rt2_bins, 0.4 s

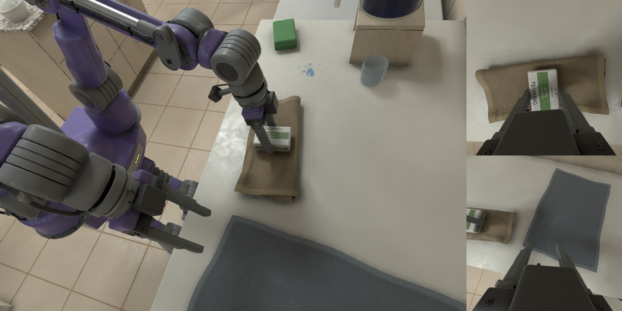R 450 -186 157, 51 7 -86, 13 -99 0, 49. L 499 89 42, 18 2 -98, 10 -100 0, 55. Camera 623 -281 594, -30 46 -84, 94 28 -18

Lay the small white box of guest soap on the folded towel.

0 128 128 128 128 128 128 99 129 126 123 128 129 128 88
